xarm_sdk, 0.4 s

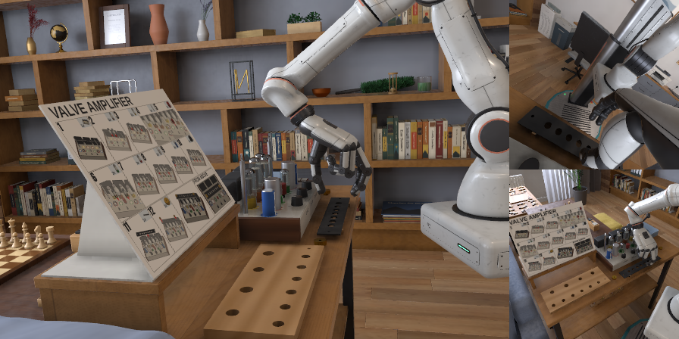R 362 -193 867, 1 -1 -100, -92 39 -1, 63, tips 21 24 177, 34 109 178, 9 109 178, -14 57 94, -30 56 85. Base. Camera 700 1028 1178, -10 -98 -20, -99 12 -6
arm.set_servo_cartesian([362.3, -192.8, 866.7, -179.4, -0.4, -113.2])
arm.set_gripper_position(396)
arm.move_thumb(21.2, 24.3, 176.9)
arm.move_index(34.0, 109.0, 178.3)
arm.move_middle(9.1, 109.1, 178.2)
arm.move_ring(-14.3, 57.4, 93.5)
arm.move_little(-29.9, 55.8, 84.9)
base.move(0.0, 0.0, 0.0)

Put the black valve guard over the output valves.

arm.set_servo_cartesian([355.7, -190.4, 855.1, -179.8, -0.1, -111.2])
arm.set_gripper_position(545)
arm.move_thumb(21.1, 12.1, 176.9)
arm.move_index(34.0, 120.7, 178.3)
arm.move_middle(9.1, 121.0, 178.2)
arm.move_ring(-14.3, 57.4, 93.7)
arm.move_little(-29.4, 55.8, 84.9)
